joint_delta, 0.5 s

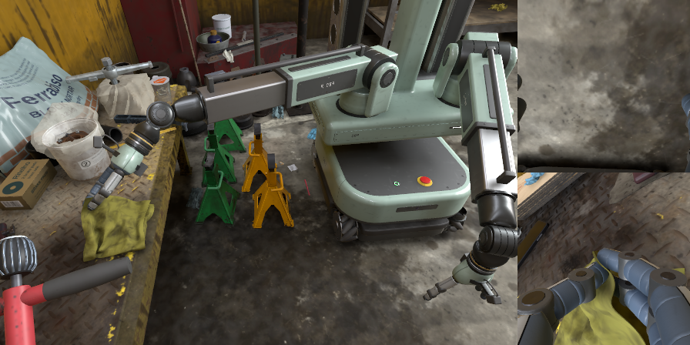R joints 69 92 198 38 -38 80, 433 -895 526, 65 -61 -45, -75 -43 -50, 0, tips 0 -4 145, 12 3 148, -12 3 147. L joints -20 72 157 0 -72 110, 566 -18 196, 0 0 -100, 0 -100 0, 126, tips 0 75 145, 12 -74 147, -12 -74 147. Torso joints 106. Camera 916 -546 1024, -73 3 -68, 8 100 -4

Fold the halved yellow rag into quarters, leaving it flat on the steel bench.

R507495507503492547500t500521487i500482490m500483491
